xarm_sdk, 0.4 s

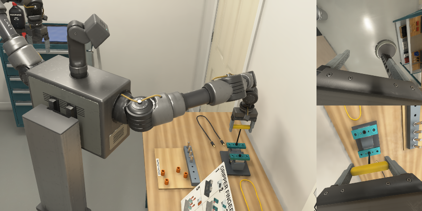R 598 -536 202, -1 0 -100, -50 86 0, 89. L 346 530 445, 0 0 -100, 0 -100 0, 110. Base. Camera -740 -729 1201, 74 37 -57, 48 -87 6
right.set_servo_cartesian([597.8, -536.4, 201.6, 179.7, -0.2, -149.9])
right.set_gripper_position(688)
left.set_servo_cartesian([346.0, 529.7, 445.2, 180.0, 0.0, 0.0])
left.set_gripper_position(850)
base.move(0.0, 0.0, 0.0)

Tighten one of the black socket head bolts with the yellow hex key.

right.set_servo_cartesian([598.0, -535.7, 194.5, 179.8, -0.1, -149.9])
right.set_gripper_position(613)
left.set_servo_cartesian([345.7, 530.1, 445.2, 180.0, 0.0, 0.0])
